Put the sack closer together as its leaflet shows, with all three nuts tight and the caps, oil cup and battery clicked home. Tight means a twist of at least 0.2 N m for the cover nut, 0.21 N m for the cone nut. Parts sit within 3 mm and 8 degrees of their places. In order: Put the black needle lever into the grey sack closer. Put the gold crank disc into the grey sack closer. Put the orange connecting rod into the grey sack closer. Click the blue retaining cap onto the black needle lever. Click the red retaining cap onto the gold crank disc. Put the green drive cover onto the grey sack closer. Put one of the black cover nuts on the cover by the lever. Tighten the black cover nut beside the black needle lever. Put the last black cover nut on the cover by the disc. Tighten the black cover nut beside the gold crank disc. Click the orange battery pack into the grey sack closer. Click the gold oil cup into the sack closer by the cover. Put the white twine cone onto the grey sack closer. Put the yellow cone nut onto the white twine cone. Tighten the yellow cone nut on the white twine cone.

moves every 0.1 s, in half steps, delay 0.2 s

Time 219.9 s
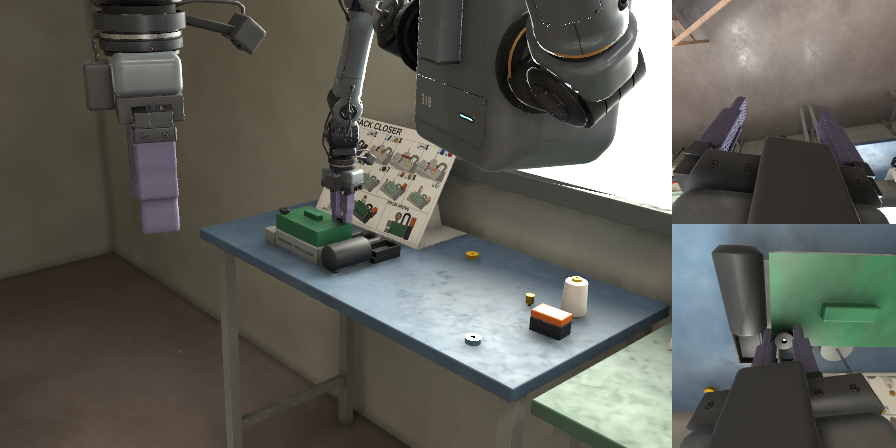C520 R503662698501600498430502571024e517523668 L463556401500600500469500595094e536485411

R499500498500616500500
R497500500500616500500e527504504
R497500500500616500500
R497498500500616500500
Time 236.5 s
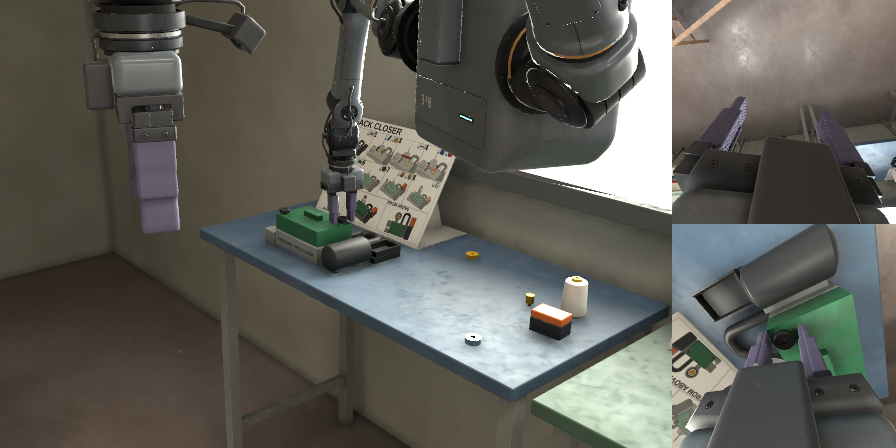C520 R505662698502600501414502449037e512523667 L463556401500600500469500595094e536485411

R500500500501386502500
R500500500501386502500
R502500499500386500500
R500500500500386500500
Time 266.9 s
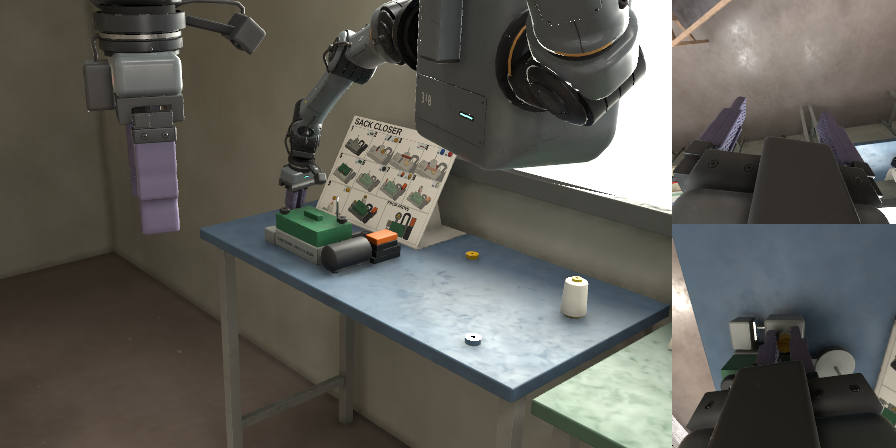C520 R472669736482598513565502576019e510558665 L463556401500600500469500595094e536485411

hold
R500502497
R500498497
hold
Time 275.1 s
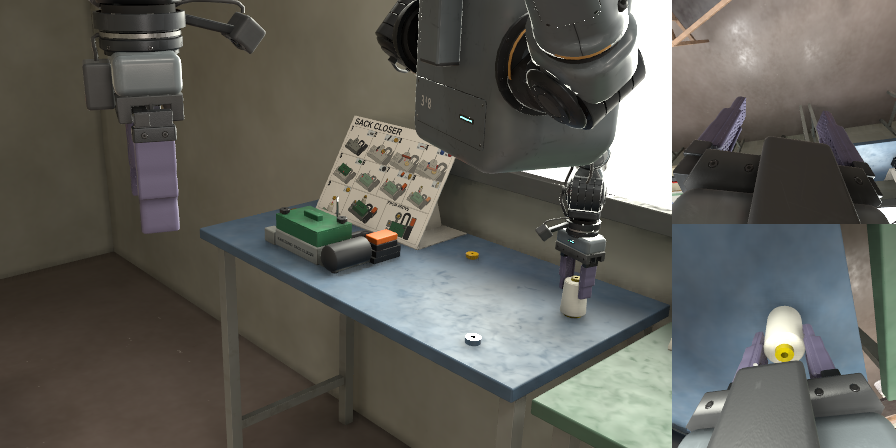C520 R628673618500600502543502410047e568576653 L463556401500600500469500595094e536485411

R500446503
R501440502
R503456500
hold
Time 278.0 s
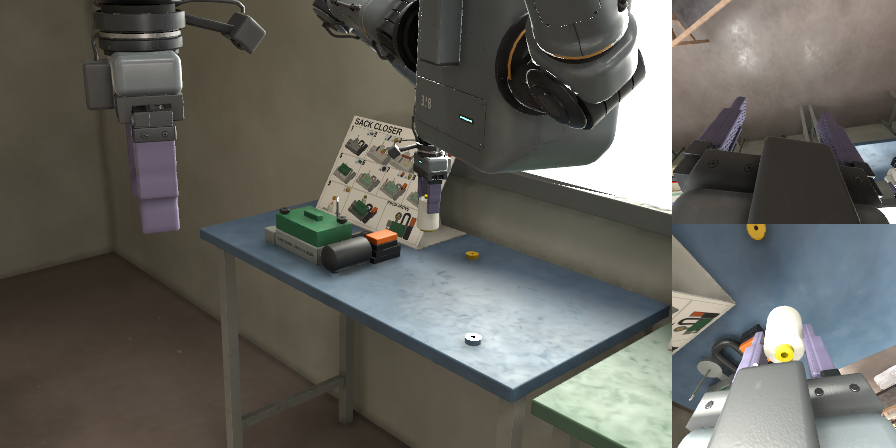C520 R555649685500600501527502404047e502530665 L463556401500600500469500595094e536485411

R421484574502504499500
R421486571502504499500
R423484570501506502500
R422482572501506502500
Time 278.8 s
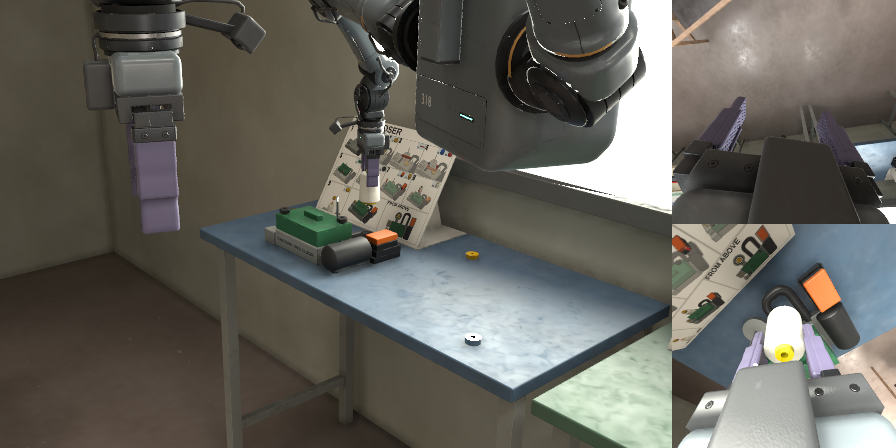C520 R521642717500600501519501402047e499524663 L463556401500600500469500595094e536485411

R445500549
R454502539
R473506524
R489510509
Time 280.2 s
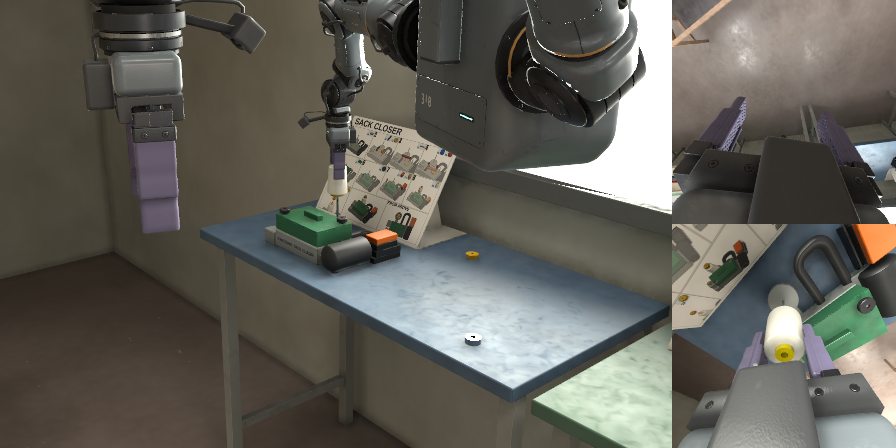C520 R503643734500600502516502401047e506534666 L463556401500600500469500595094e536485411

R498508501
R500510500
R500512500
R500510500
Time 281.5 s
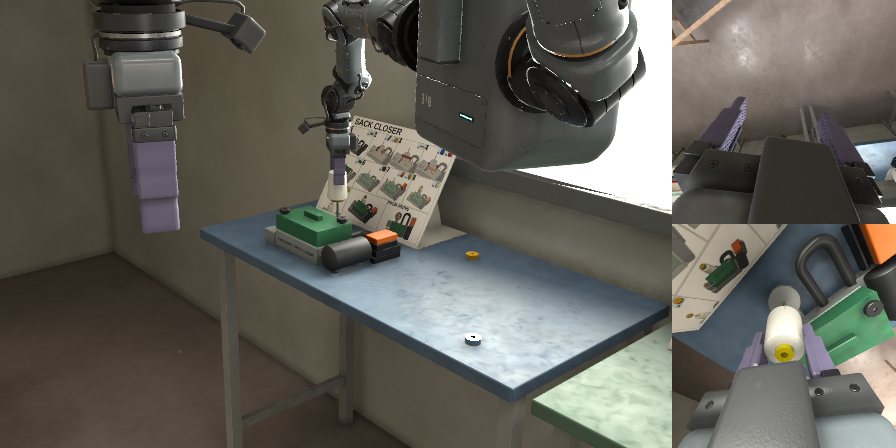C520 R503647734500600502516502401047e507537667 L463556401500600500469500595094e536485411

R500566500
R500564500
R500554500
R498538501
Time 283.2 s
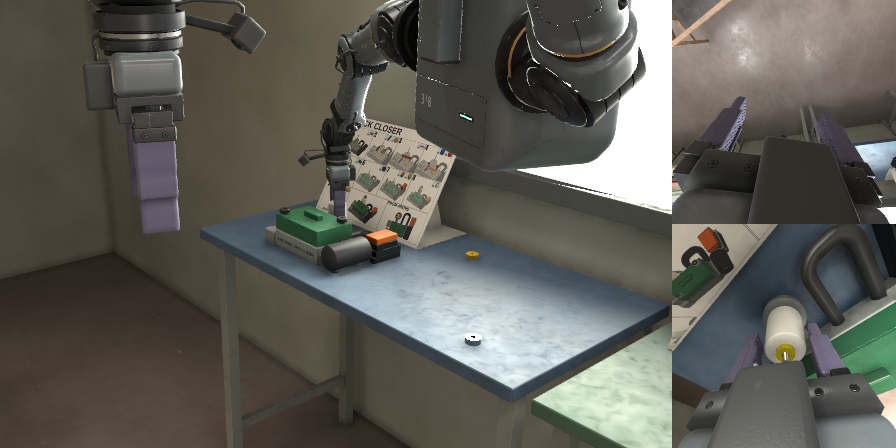C520 R503668734500600502516502401060e515556667 L463556401500600500469500595094e536485411

R500478500
R500456500
R501432502
R509424495
R532434485
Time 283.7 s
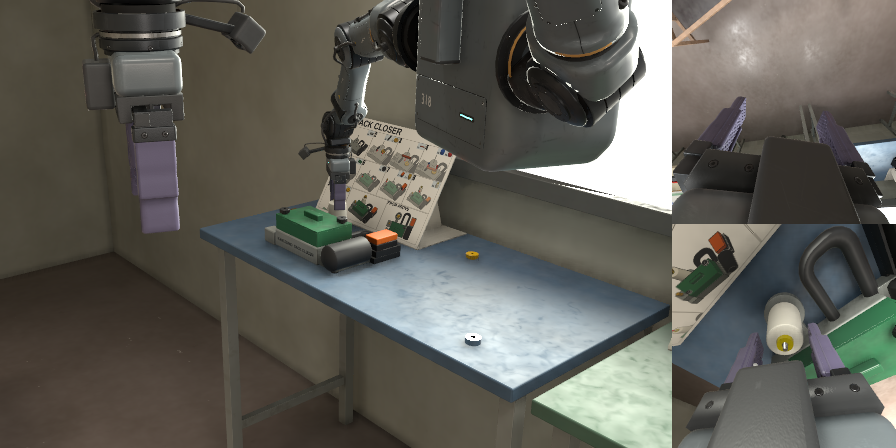C520 R503662734500600502516502401060e513550667 L463556401500600500469500595094e536485411

R558452477
R582470465
R596480459
R600486458
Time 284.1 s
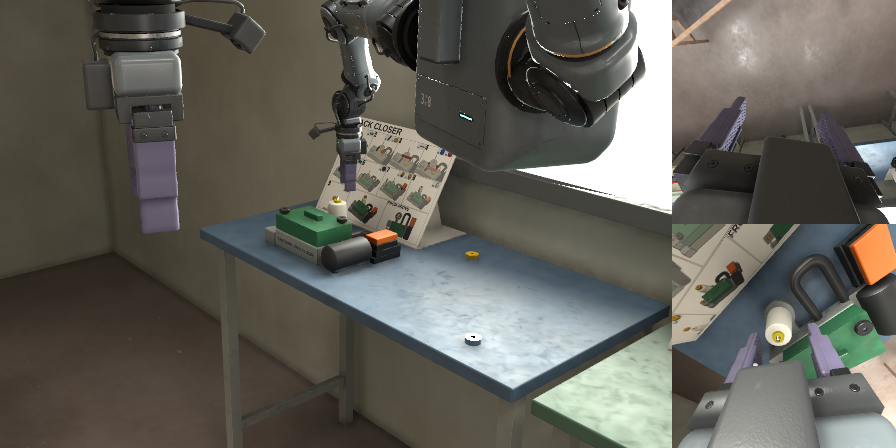C520 R512649730500600502516502401060e507536667 L463556401500600500469500595094e536485411

R598488460
R596486459
R594486461499498498500
R593488459
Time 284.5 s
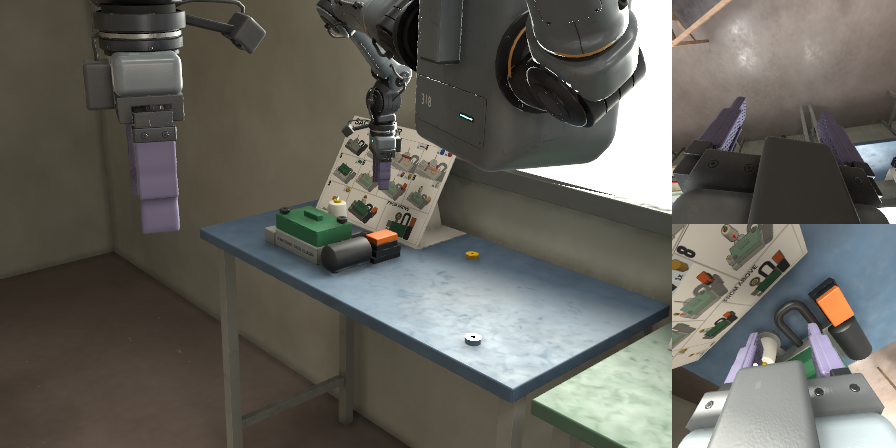C520 R534645721500600502516502401060e505532666 L463556401500600500469500595094e536485411

R594488458
R594488458
R592492462
R581518466
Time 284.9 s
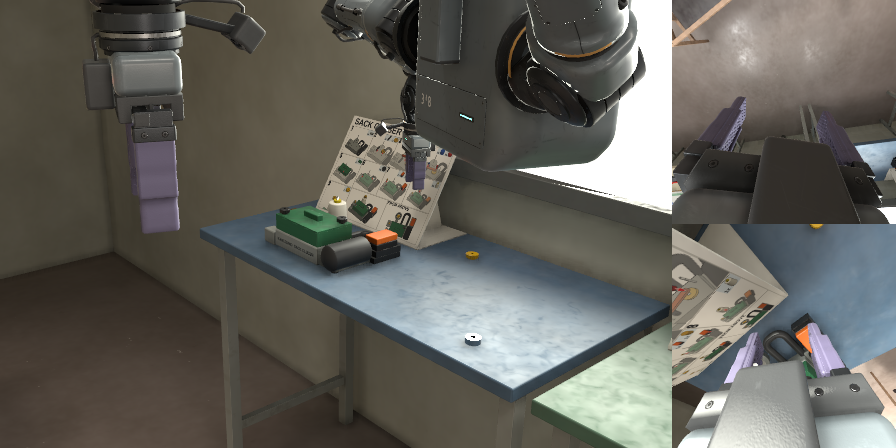C520 R554642711501600502517502401060e507534667 L463556401500600500469500595094e536485411

R569546471500498500500
R557570472
R552582476
R549586478
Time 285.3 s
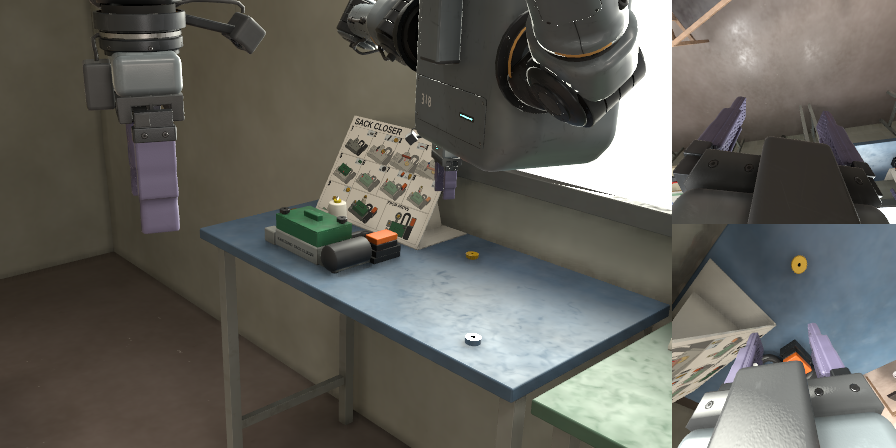C520 R571648704500600502518502402060e515540669 L463556401500600500469500595094e536485411

R547586478
R542580479
R537568483
R530552489
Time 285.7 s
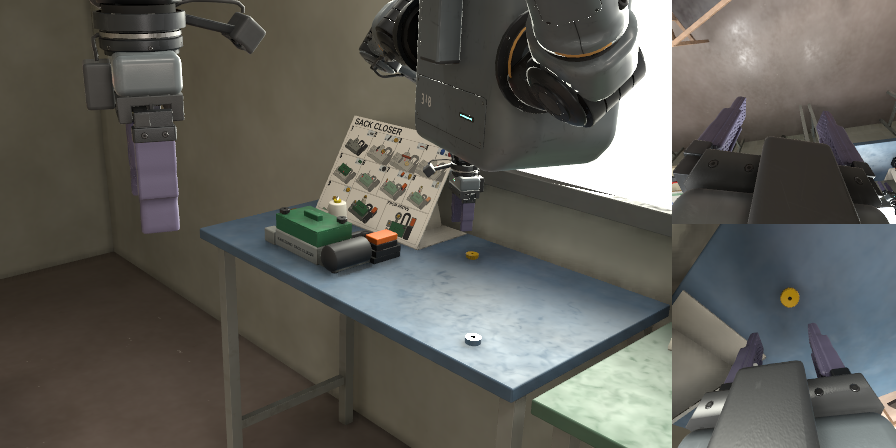C520 R581667699500600501518501402060e527552669 L463556401500600500469500595094e536485411

R524538491
R512522496
hold
hold
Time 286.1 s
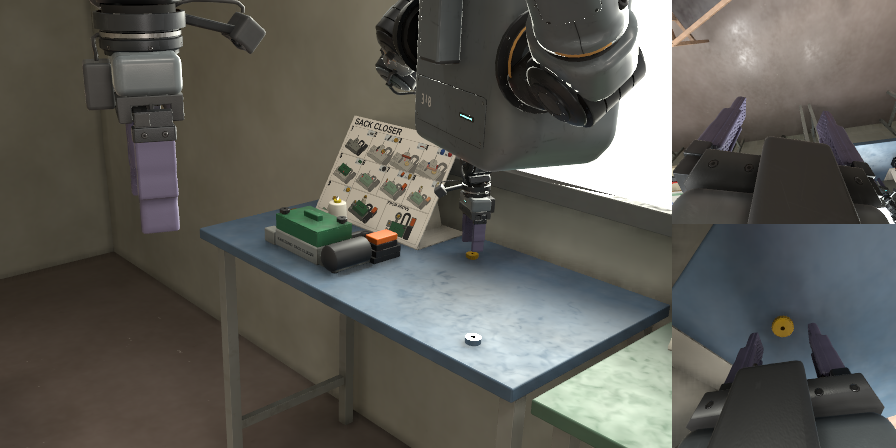C520 R588678696500600501518501402060e536561667 L463556401500600500469500595094e536485411

hold
R502514503500500500489
R504528505
R502532503
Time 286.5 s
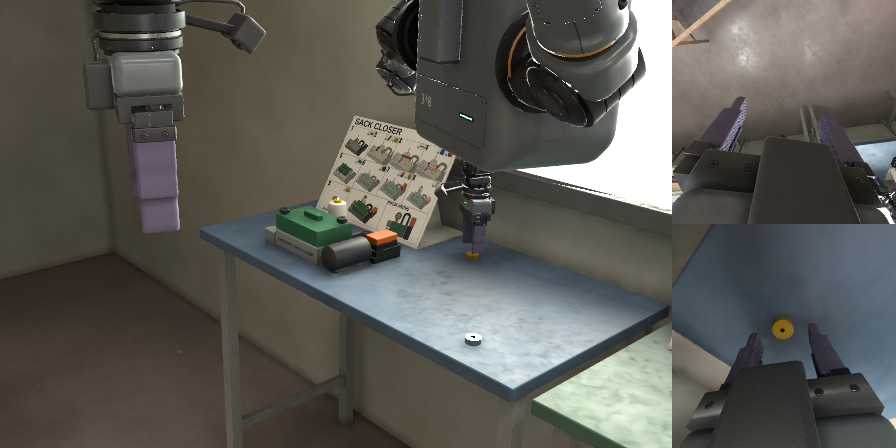C520 R588679696500600502518502402060e537562667 L463556401500600500469500595094e536485411

R501526502
R500514500
R500504500
hold
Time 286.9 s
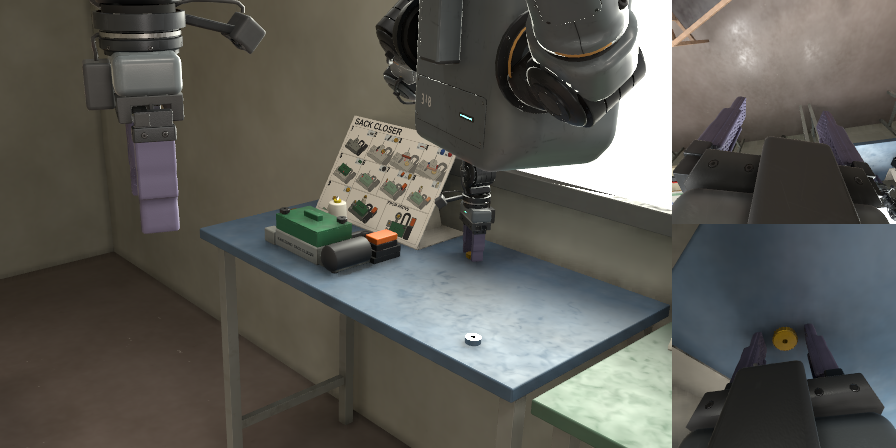C520 R588685697500600502518501402049e541566665 L463556401500600500469500595094e536485411

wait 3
R500500500500500500460
R500500500500500500460
R500500500500500500460
hold
hold
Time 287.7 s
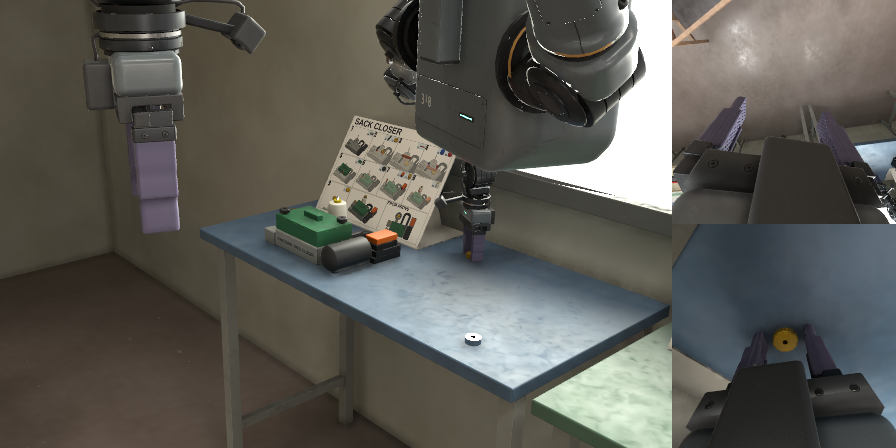C520 R588685697500600502518502402049e541566665 L463556401500600500469500595094e536485411

R500500500500500500462
hold
hold
R500488500
R500470500
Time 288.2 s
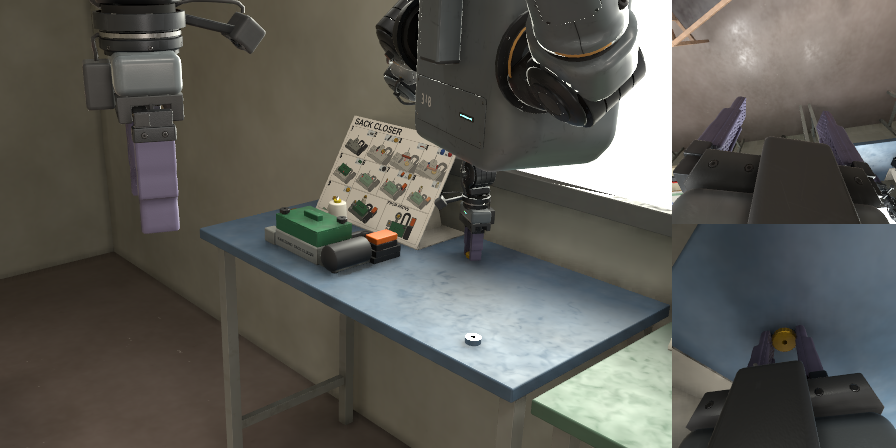C520 R588685697500600502518502402031e541566665 L463556401500600500469500595094e536485411

R501452502
R500442503
R498452501
R498478501
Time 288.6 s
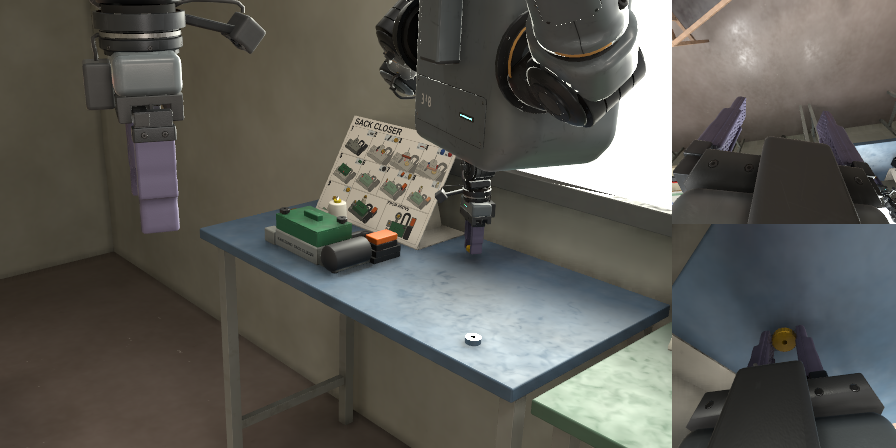C520 R588679697500600502518502402031e538562667 L463556401500600500469500595094e536485411

hold
hold
hold
R488480504500494500500
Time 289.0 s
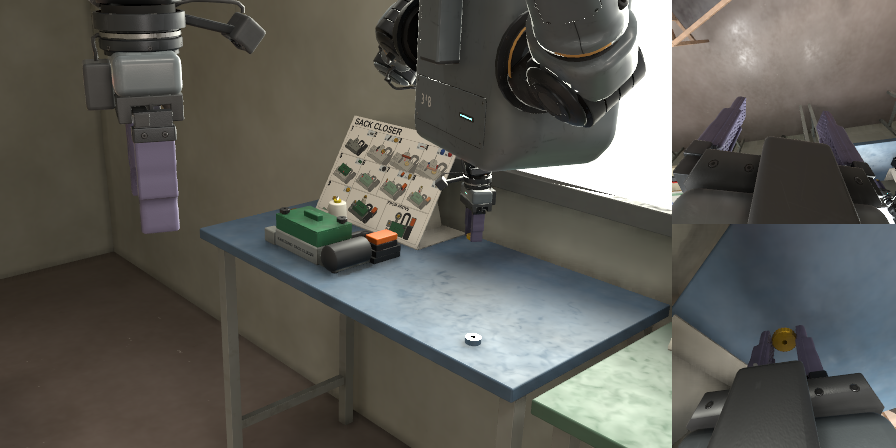C520 R588673698500600502518502402031e535559668 L463556401500600500469500595094e536485411

R472460510500486500500
R454440519500478500500
R446428523500470500500
R439422526498466501500
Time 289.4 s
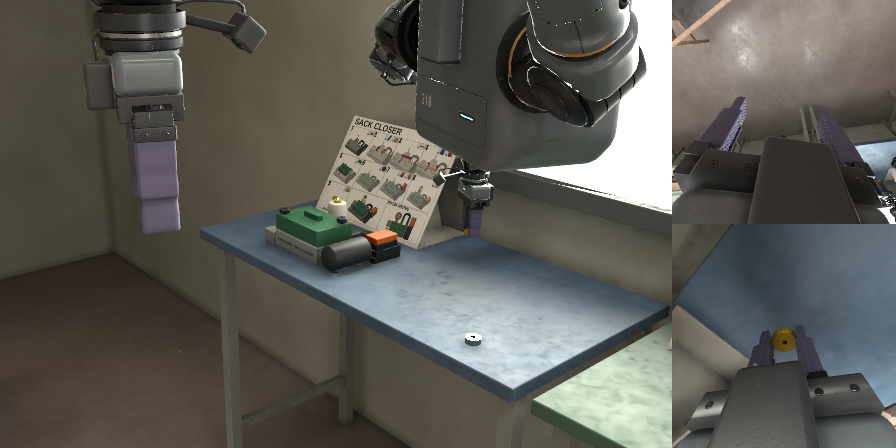C520 R585668699500600502523502403031e532555669 L463556401500600500469500595094e536485411

R434428527498464501500
R425450532500462500500
R413478536500460500500
R405498538499458498500
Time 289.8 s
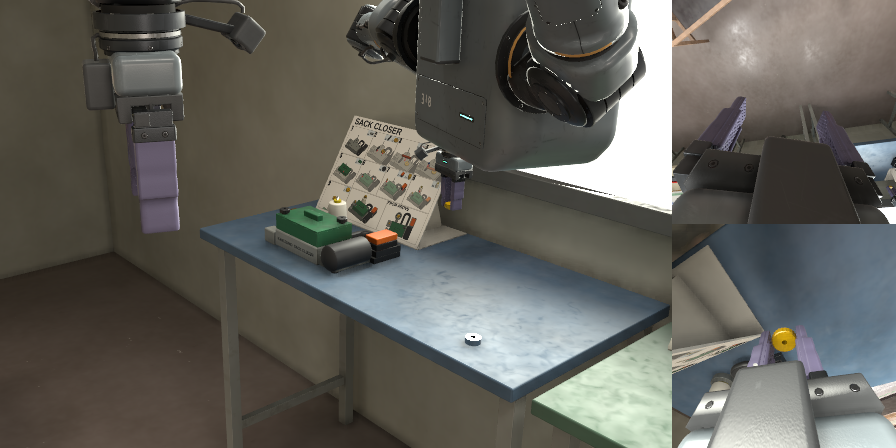C520 R572652705499600502546502411031e519544669 L463556401500600500469500595094e536485411

R400504542499458498500
R397506544500456500500
R400508544501456502500
R404506543500458500500
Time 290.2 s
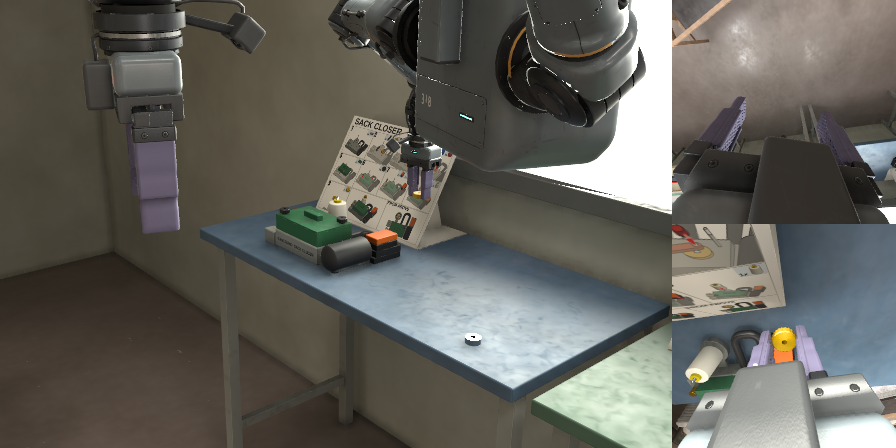C520 R552650714500600501572501430031e510537668 L463556401500600500469500595094e536485411

R404502543500458500500
R401502543500458500500
R404506543500462500500
R412508540501466502500
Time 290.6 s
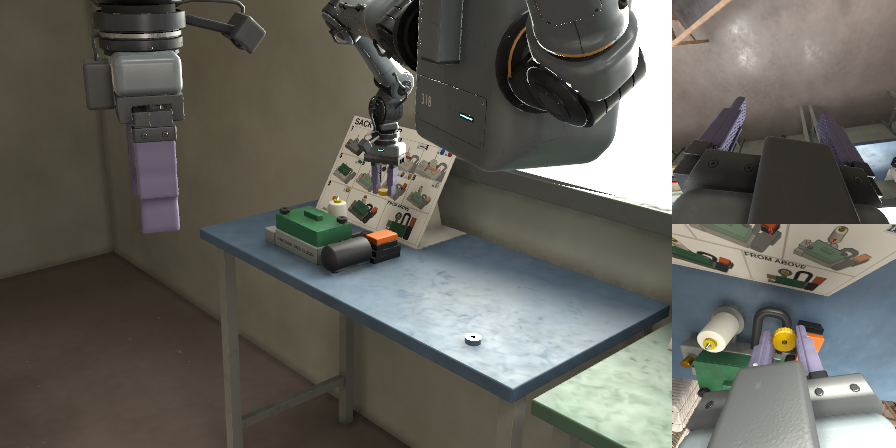C520 R530651724499600500591501457031e508536667 L463556401500600500469500595094e536485411

R418508535501472502500
R432506527502478499500
R448504521502484499500
R472508510501492502500
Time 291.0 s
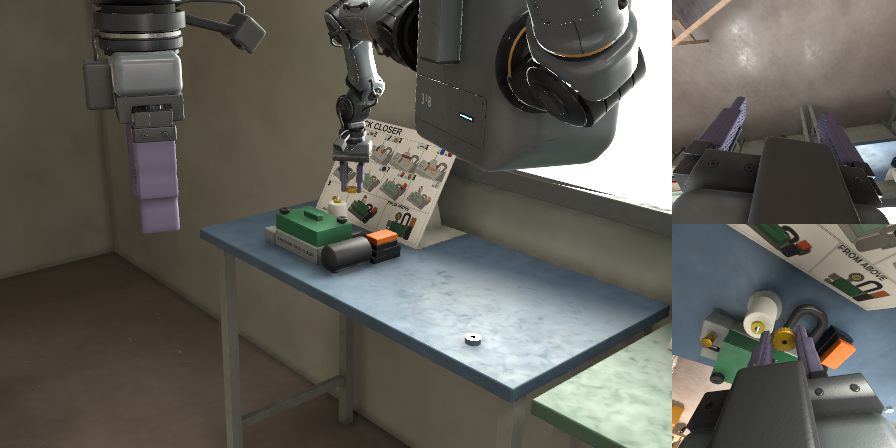C520 R510653733498600500598502482031e509540667 L463556401500600500469500595094e536485411

R493512501
R499510498
R500506500
hold
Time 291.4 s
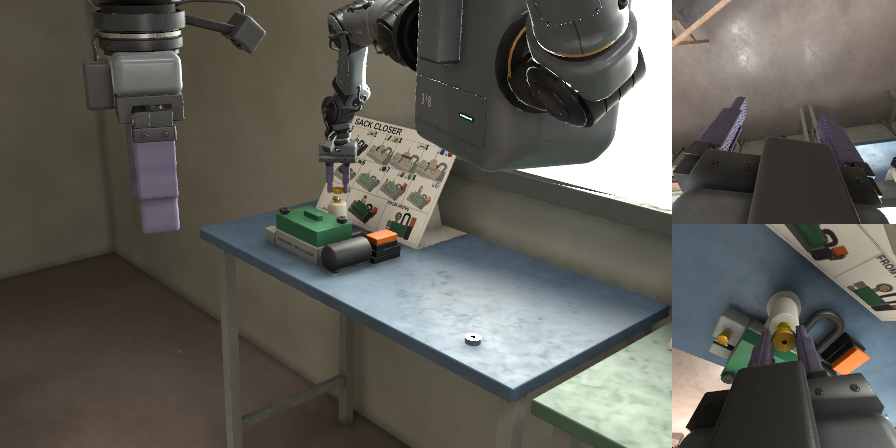C520 R503654736498600501599502490031e510542667 L463556401500600500469500595094e536485411

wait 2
R500500500
R499502498
R499506498
R499510498
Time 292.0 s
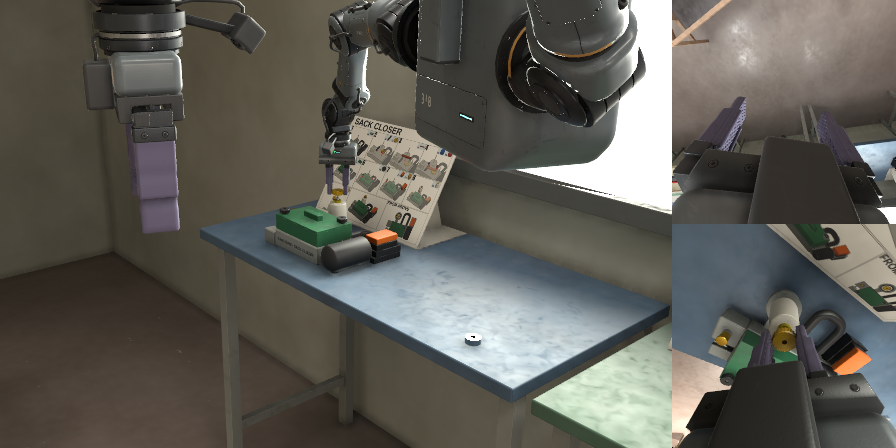C520 R503655736498600501599502490031e510543667 L463556401500600500469500595094e536485411

R502510499
R500508500
R500506500
R499506498
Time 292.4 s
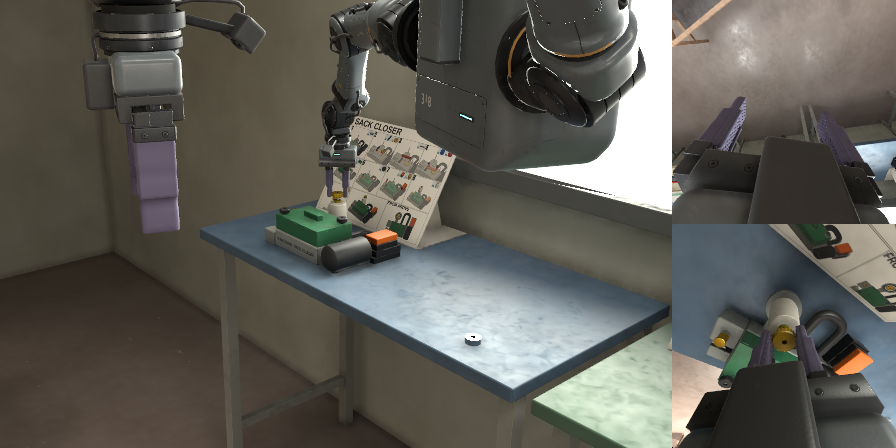C520 R503657735498600501599502490031e511544668 L463556401500600500469500595094e536485411

hold
hold
R500504500500546500500
R499504498500592500500
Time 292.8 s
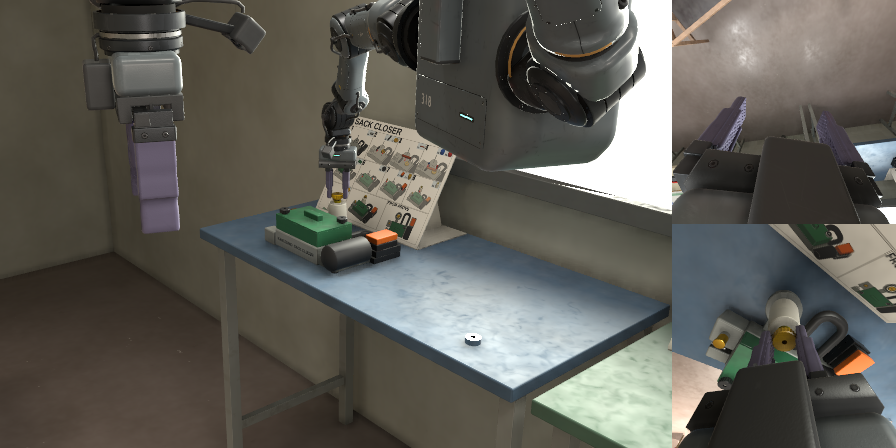C520 R502658736498600501599502490031e511545668 L463556401500600500469500595094e536485411

R499504498500608500500
R499504498500610500500
R499504498500610500500
R499502498500610500500
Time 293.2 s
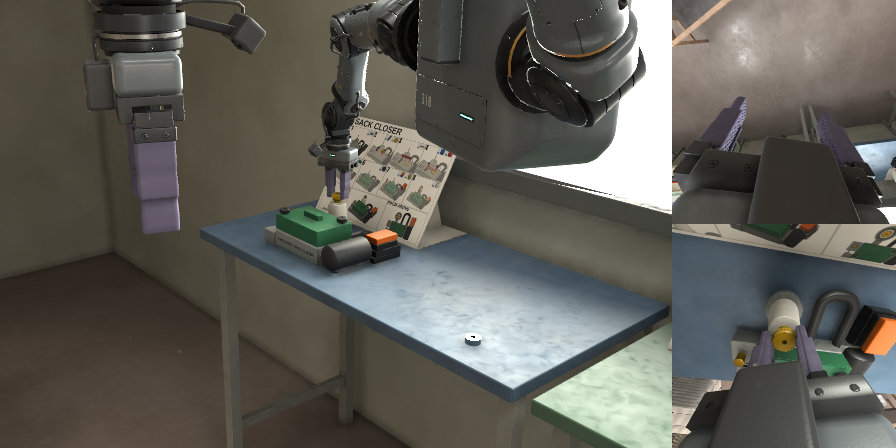C520 R503658735499600501580502440031e511544668 L463556401500600500469500595094e536485411

R497502500500612500500
R497502500500612500500
R497502500500610500500
R497502500500610500500
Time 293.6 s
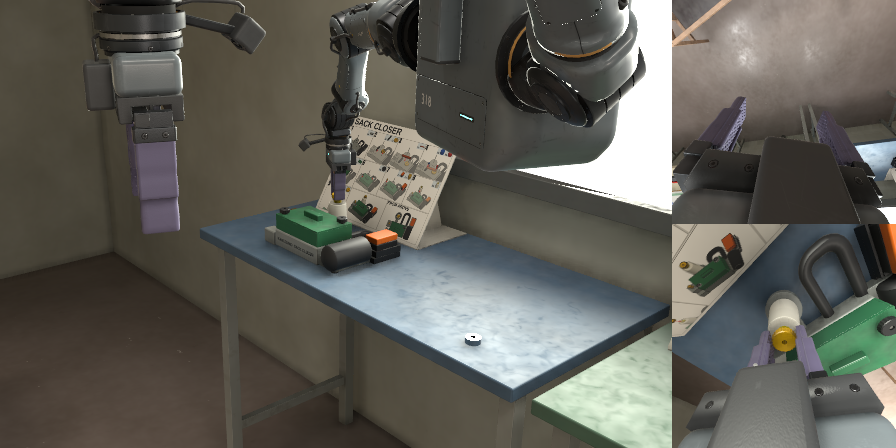C520 R503658734500600502510502401031e511544668 L463556401500600500469500595094e536485411

R498502501500610500500
R498502501500610500500
R498502501500612500500
R498502501501612502500
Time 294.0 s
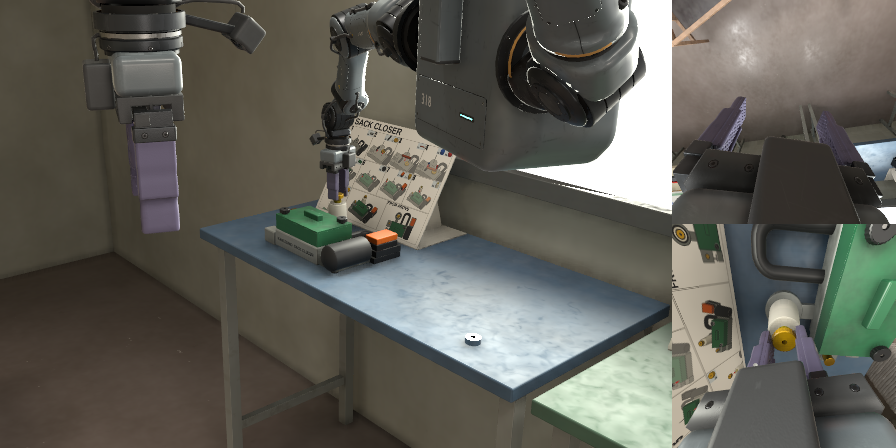C520 R503658733502600501433502425031e511544668 L463556401500600500469500595094e536485411

R498502501500610500500
R498502501500610500500
R501502502502610499500
R501500502502610499500
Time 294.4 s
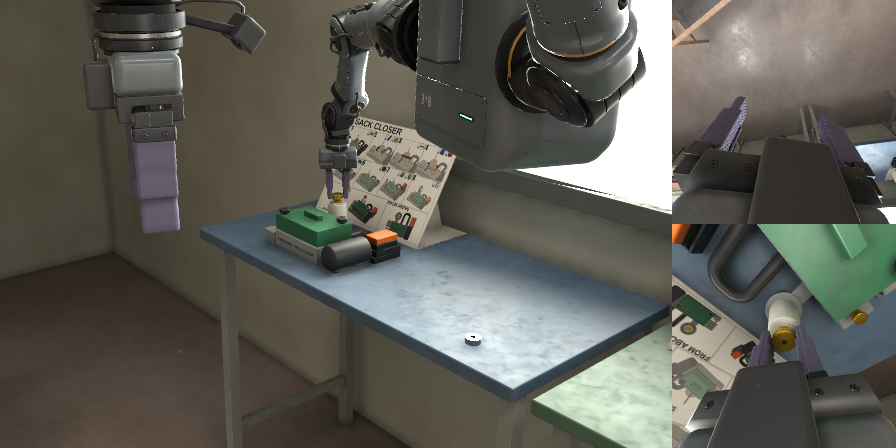C520 R501658733502600499400502499031e511544668 L463556401500600500469500595094e536485411

R501502502502610499500
R501502502500610500500
R503500500500610500500
R503500500502610499500
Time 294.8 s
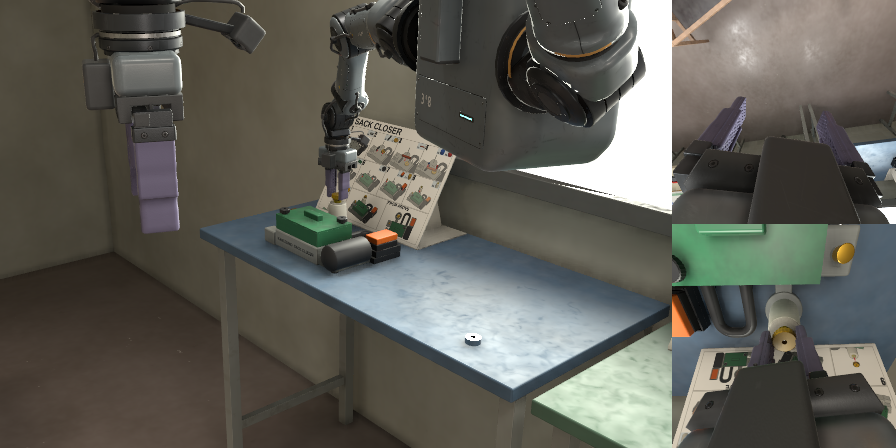C520 R500658733501600498432502573031e511544668 L463556401500600500469500595094e536485411

R503500500500610500500
R502500499500610500500
R502500499500610500500
R502500499500602500500
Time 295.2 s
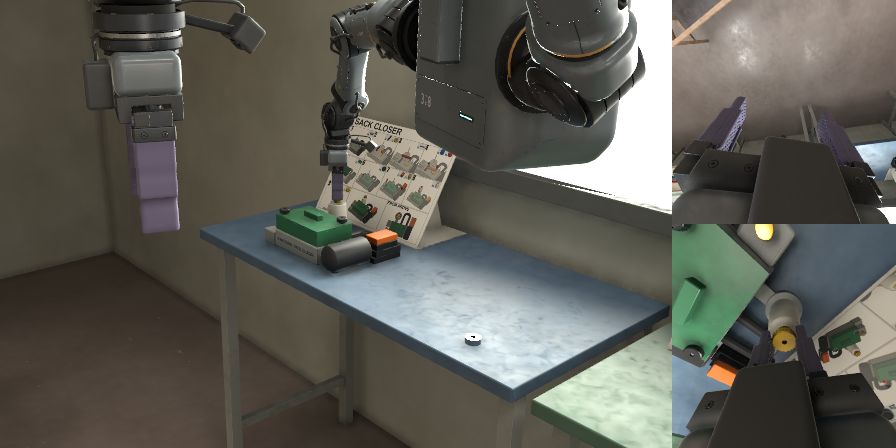C520 R500658735499600498508502600031e511544668 L463556401500600500469500595094e536485411

R502500499499564498500
hold
hold
hold
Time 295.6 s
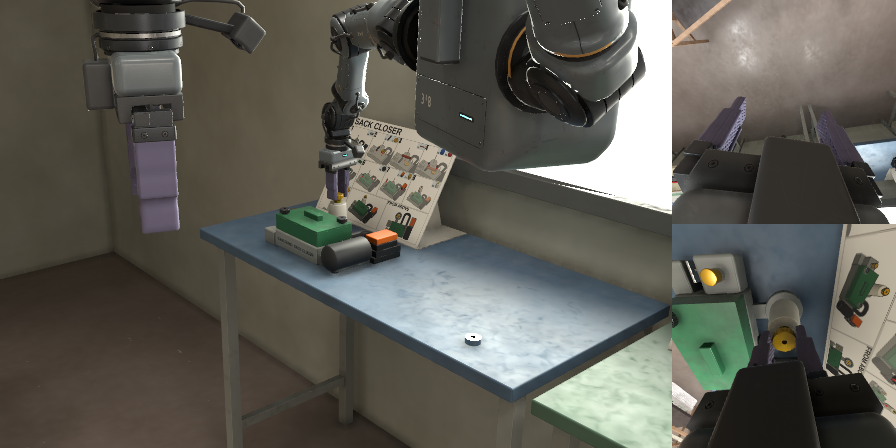C520 R501658736498600499570502572031e511544668 L463556401500600500469500595094e536485411

R502500499500500500515
R502500499500500500510
hold
R502500499499492498500
R502502499499452498500
R500502500500412500500
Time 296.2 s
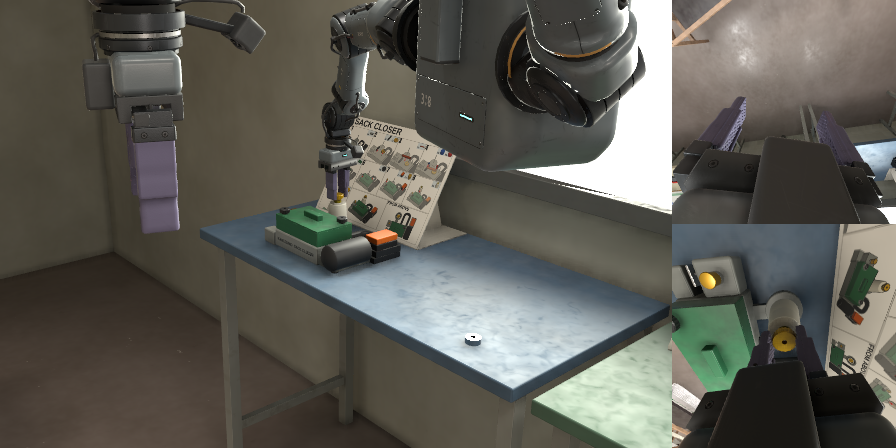C520 R501658736498600499571502571031e511544668 L463556401500600500469500595094e536485411

R500500500500396500500
R500500500500392500500
R500500500500390500500
R500500500500390500500
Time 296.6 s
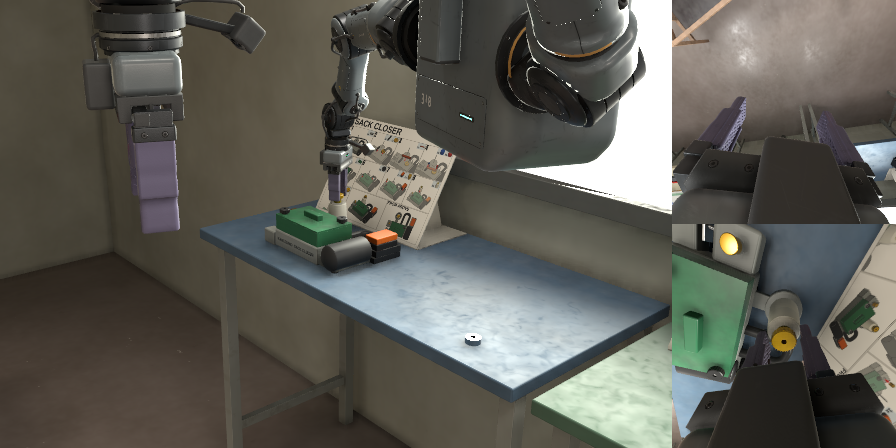C520 R501658735499600498523502597041e512545668 L463556401500600500469500595094e536485411

R500500500500390500500
R500500500501392502500
R500500500501392502500
R500500500500390500500
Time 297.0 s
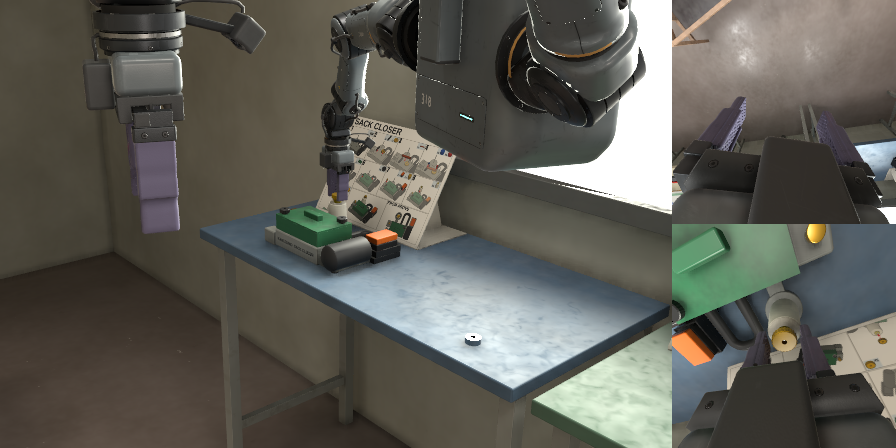C520 R500658734501600498443502582041e511545668 L463556401500600500469500595094e536485411

R498498501500390500500
R500498500500390500500
R500500500500390500500
R500500500500392500500
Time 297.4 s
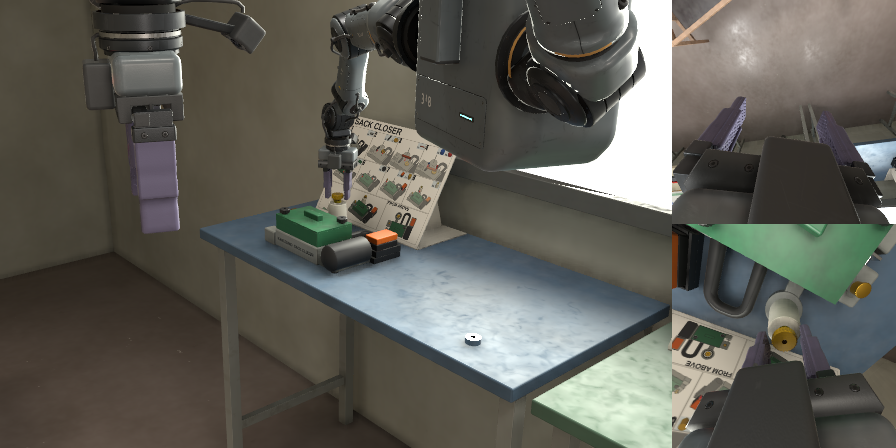C520 R501658733502600499401502514041e511545668 L463556401500600500469500595094e536485411

R500500500500392500500
R500500500500390500500
R499500498500390500500
R499500498500390500500
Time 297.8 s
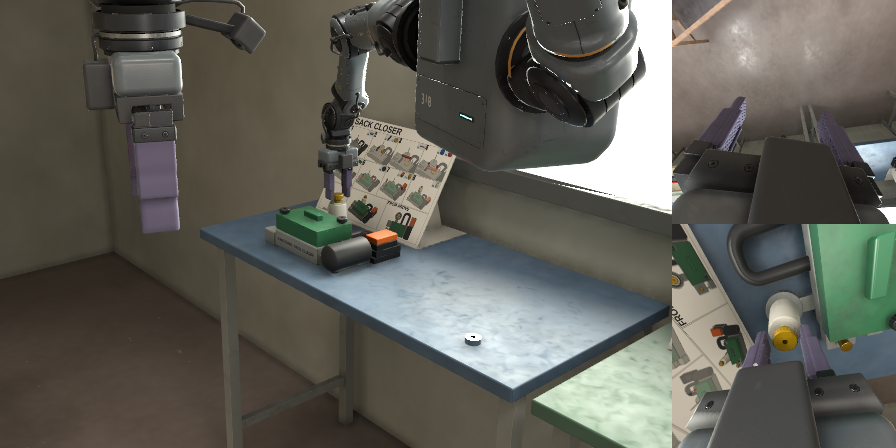C520 R502658733502600501423502437041e511545668 L463556401500600500469500595094e536485411

R498500501500390500500
R498500501500392500500
R500500500500390500500
R500500500500390500500
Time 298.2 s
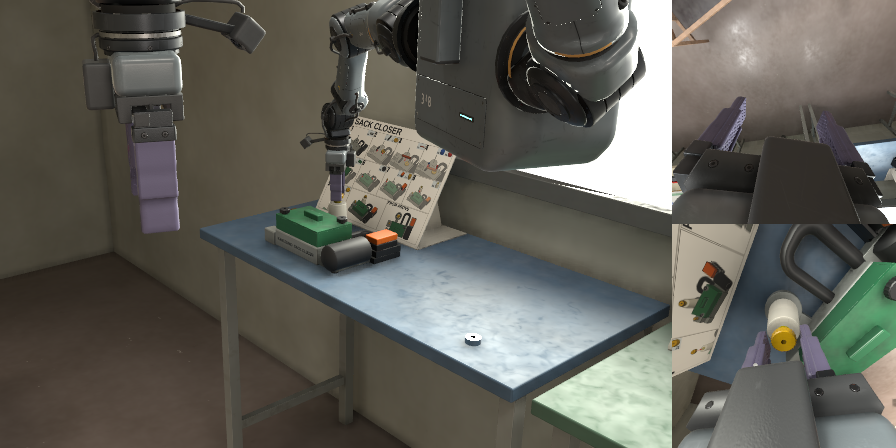C520 R503658733501600502495502400041e511544667 L463556401500600500469500595094e536485411

R500500500500392500500
R500500500500392500500
R500500500500390500500
R500500500500398500500
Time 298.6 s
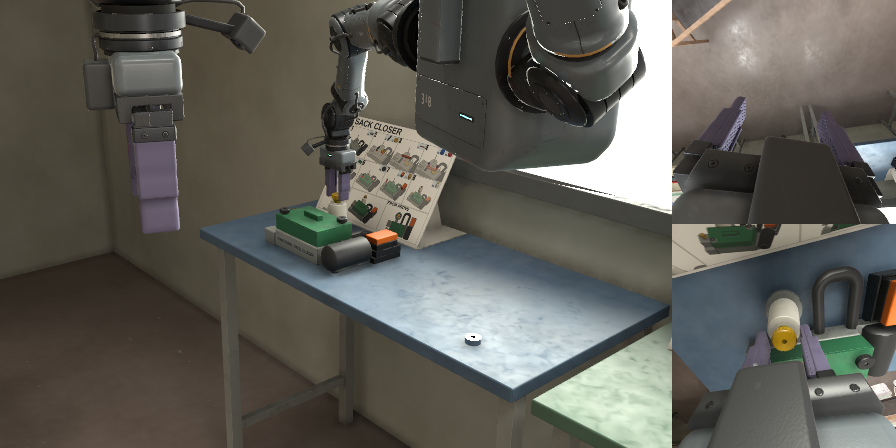C520 R503658735499600502570502429041e511544667 L463556401500600500469500595094e536485411

R500500500499436498500
hold
R500500500
hold
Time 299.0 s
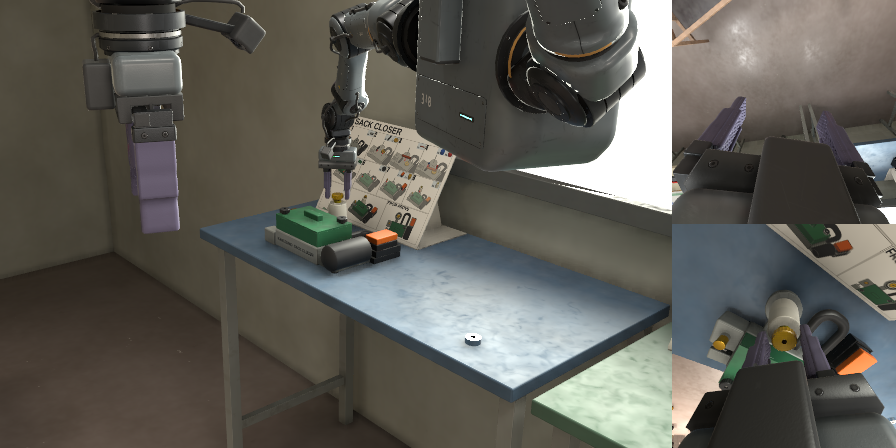C520 R503658735499600501599501490041e511544667 L463556401500600500469500595094e536485411

hold
hold
R500500500500500500460
hold
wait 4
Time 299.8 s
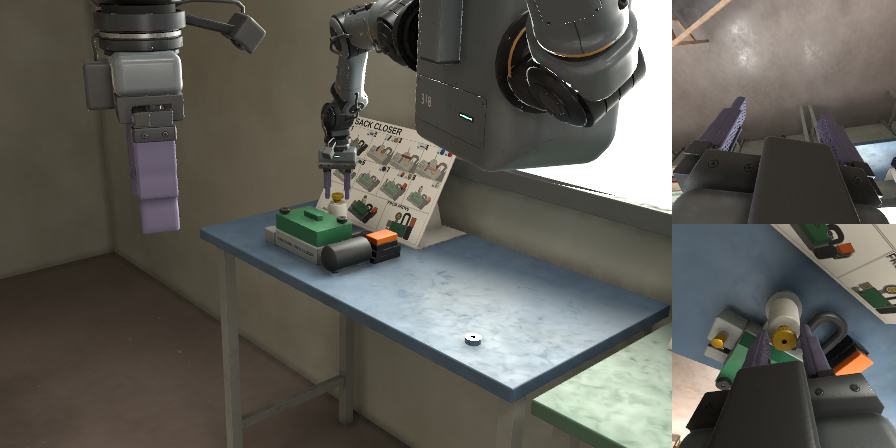C520 R502658735499600501600501491041e511544667 L463556401500600500469500595094e536485411

hold
hold
R500500500500524500500
R500500500500568500500
R500500500501600502500
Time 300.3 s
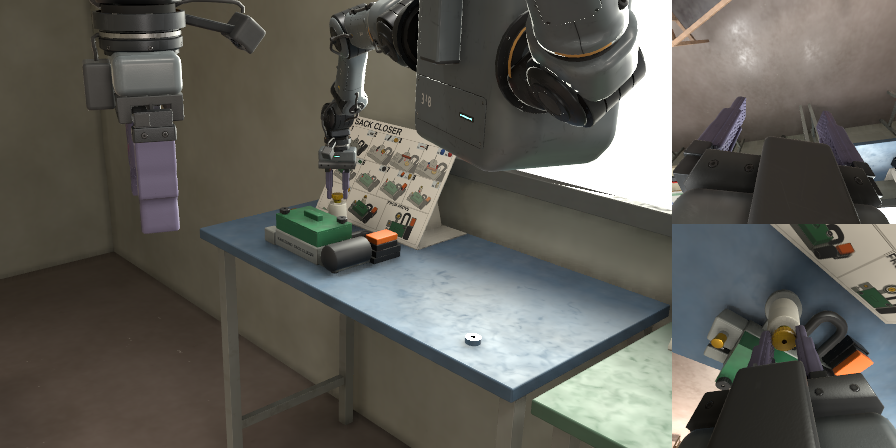C520 R502658735499600501600501491031e511544667 L463556401500600500469500595094e536485411

R500500500501608502500
R500500500500608500500
R500500500500610500500
R500500500501610502500
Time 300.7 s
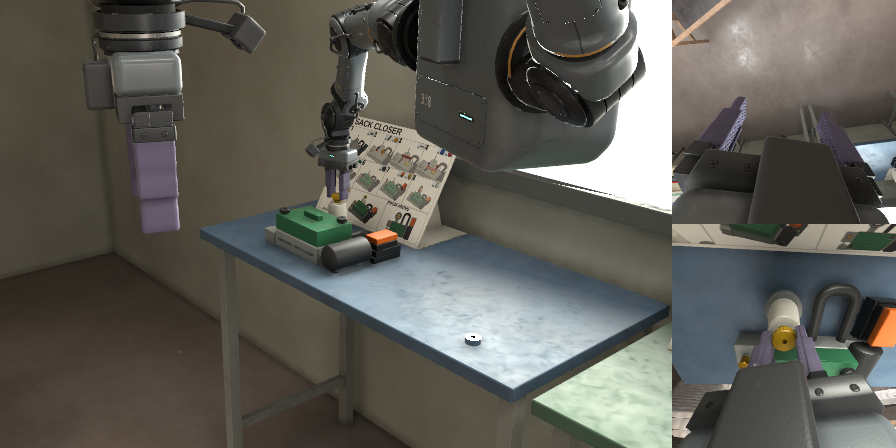C520 R503658735499600501574501432031e511545667 L463556401500600500469500595094e536485411

R500500500500610500500
R500500500500610500500
R500500500500610500500
R501500502500610500500
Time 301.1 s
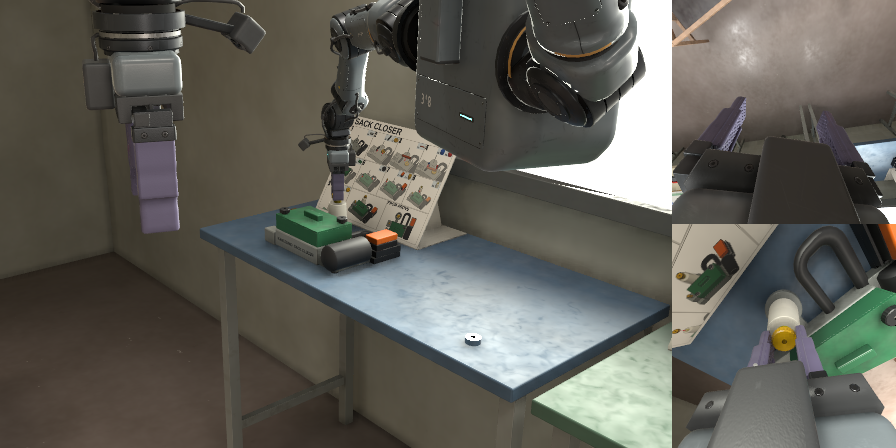C520 R503658734501600501500501400031e511545668 L463556401500600500469500595094e536485411

R501500502502608499500
R501500502502610499500
R503500500500610500500
R502500499500610500500
